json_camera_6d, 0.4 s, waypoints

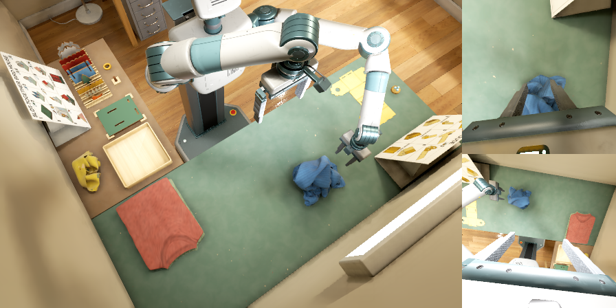R 130 -132 843, -1 35 94, -83 51 -20, 128. L 513 16 1421, -1 35 94, 55 78 -29, 60. Base. Camera 1452, 1 -35 -94
{"right": {"position": [0.130, -0.132, 0.843], "rotation": [0.553, 0.782, -0.289, -0.833, 0.514, -0.204], "gripper": 0.128}, "left": {"position": [0.513, 0.016, 1.421], "rotation": [0.837, -0.510, 0.199, 0.548, 0.784, -0.291], "gripper": 0.060}, "base": [0.000, 0.000, 0.000]}

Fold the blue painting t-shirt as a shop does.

{"right": {"position": [0.130, -0.132, 0.843], "rotation": [0.553, 0.781, -0.290, -0.833, 0.514, -0.203], "gripper": 0.128}, "left": {"position": [0.508, 0.019, 1.437], "rotation": [0.812, -0.415, 0.410, 0.547, 0.785, -0.289], "gripper": 0.059}, "base": [0.000, 0.000, 0.001]}
